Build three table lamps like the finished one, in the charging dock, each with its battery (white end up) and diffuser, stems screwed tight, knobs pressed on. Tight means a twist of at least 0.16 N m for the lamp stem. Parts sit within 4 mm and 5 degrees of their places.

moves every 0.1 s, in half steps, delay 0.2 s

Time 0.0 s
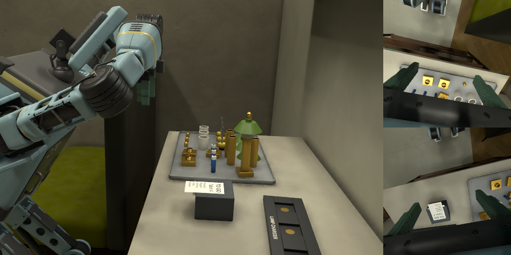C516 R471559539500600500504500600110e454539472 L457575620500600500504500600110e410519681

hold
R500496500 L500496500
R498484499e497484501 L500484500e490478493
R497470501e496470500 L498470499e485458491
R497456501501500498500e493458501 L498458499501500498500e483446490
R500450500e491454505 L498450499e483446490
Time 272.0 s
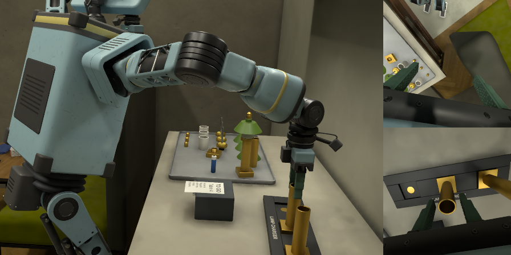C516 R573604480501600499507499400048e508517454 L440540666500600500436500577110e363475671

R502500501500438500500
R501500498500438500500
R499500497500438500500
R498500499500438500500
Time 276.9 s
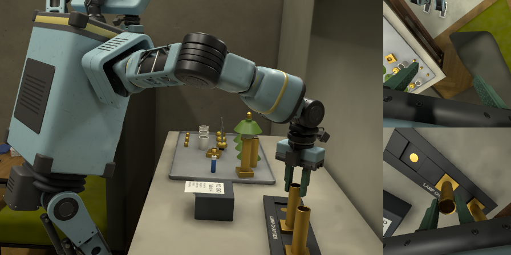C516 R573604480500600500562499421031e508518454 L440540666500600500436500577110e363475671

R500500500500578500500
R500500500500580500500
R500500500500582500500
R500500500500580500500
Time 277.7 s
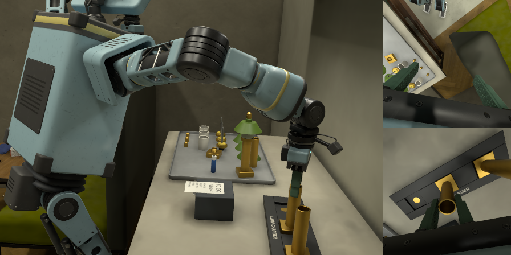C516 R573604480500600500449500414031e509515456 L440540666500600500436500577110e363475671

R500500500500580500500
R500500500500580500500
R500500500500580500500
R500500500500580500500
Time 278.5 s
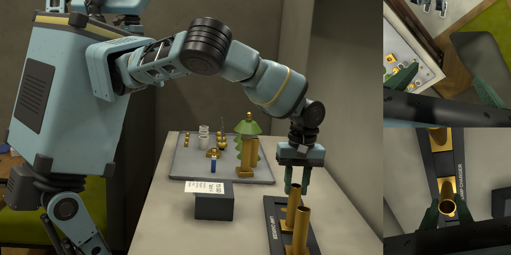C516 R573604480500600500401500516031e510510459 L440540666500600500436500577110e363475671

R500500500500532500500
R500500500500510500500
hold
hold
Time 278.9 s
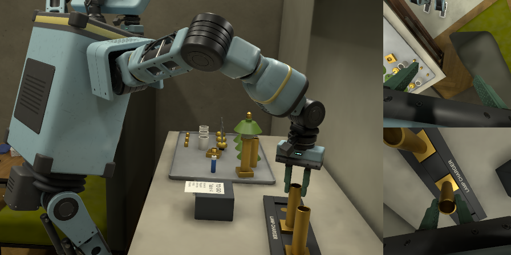C516 R573604480500600500410500544031e511509460 L440540666500600500436500577110e363475671

R500500500500500500517
hold
hold
hold
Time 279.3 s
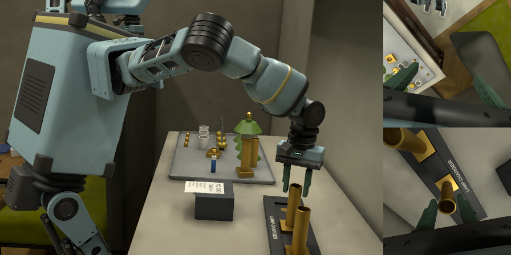C516 R573604480500600500411500545048e511509460 L440540666500600500436500577110e363475671

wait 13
R500500500500488500500
R500500500500464500500
R500500500500446500500
R500500500500438500500
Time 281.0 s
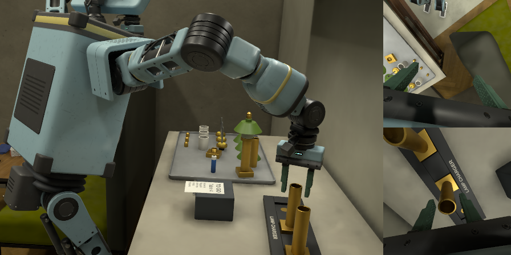C516 R573604480500600500406500533048e511509460 L440540666500600500436500577110e363475671

R500500500500438500500
R500500500500438500500
R500500500500438500500
R500500500500438500500
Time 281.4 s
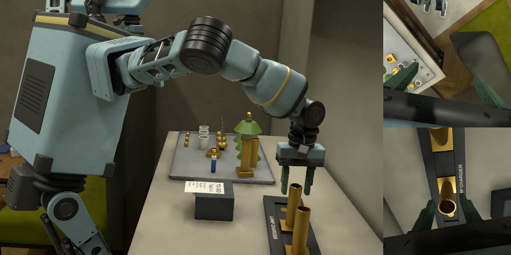C516 R573604480500600500401500488048e510511459 L440540666500600500436500577110e363475671

R500500500500438500500
R498500499498438499500
R500500500498438499500
R500500500500438500500
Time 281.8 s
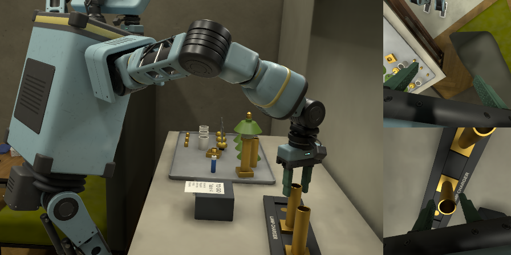C516 R573604480500600499417500444048e509512458 L440540666500600500436500577110e363475671

R500500500500438500500
R500500500500440500500
R500500500500440500500
R500500500500438500500
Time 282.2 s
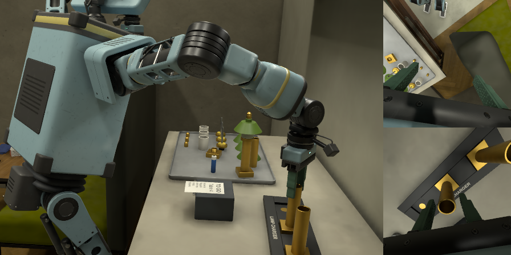C516 R573604480500600499450500413048e509513457 L440540666500600500436500577110e363475671

R502500501500438500500
R502500501500438500500
R500500500500438500500
R500500500500438500500
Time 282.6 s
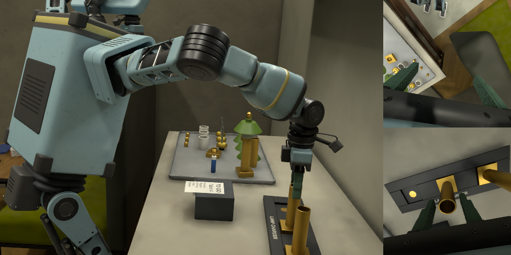C516 R573604480501600499495500400048e509514456 L440540666500600500436500577110e363475671

R500500500500438500500
R500500500500438500500
R500500500500438500500
R500500500500438500500
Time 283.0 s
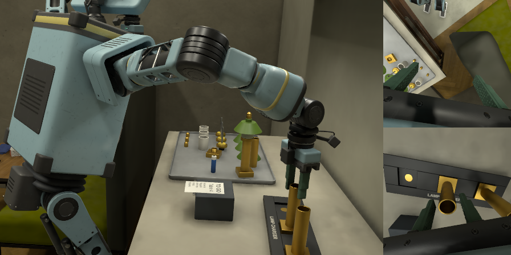C516 R573604480501600500540499408048e508515456 L440540666500600500436500577110e363475671

R500500500500438500500
R500500500500438500500
R500500500500440500500
R501500498500450500500
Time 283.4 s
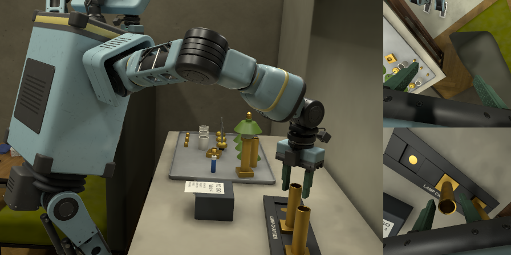C516 R573604480501600500577499436048e508516455 L440540666500600500436500577110e363475671

R501500498500474500500
hold
hold
hold
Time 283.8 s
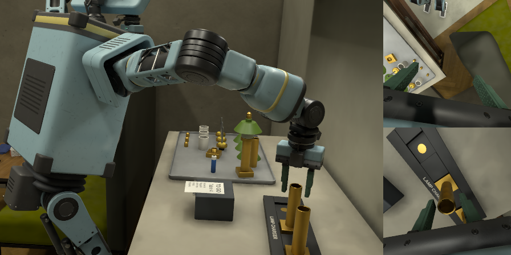C516 R574604480501600500589499455048e508516455 L440540666500600500436500577110e363475671

R497502501
hold
R500500500
hold
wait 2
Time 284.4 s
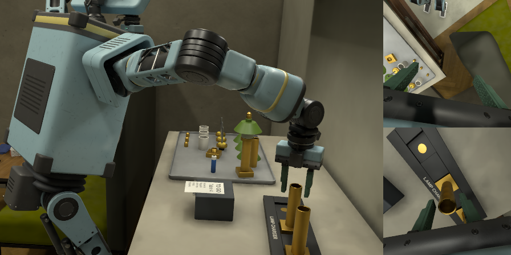C516 R573604480501600500589499455048e508516455 L440540666500600500436500577110e363475671

R500500500500500500496
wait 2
R500500500500500500496
hold
R500500500500500500496
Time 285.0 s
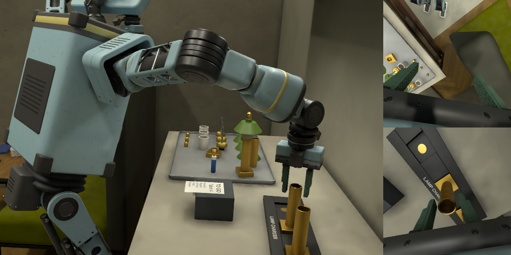C516 R573604480501600500589499455040e508516455 L440540666500600500436500577110e363475671

hold
R500500500500500500496
hold
R500500500500500500496
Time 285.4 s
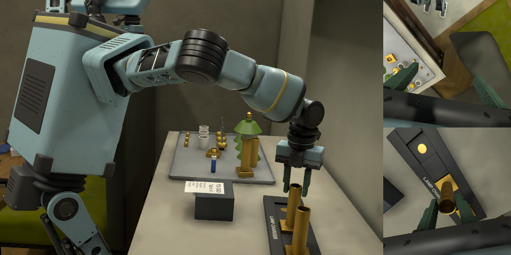C516 R573604480501600500589499455032e508516455 L440540666500600500436500577110e363475671

hold
R500500500500500500496
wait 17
R500500500498514499500
R500500500500546500500
R500500500500570500500
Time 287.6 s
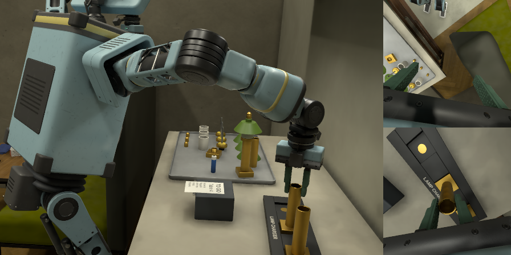C516 R573604480501600500587499452031e508516455 L440540666500600500436500577110e363475671

R500500500500578500500
R500500500500580500500
R500500500500580500500
R500500500500580500500
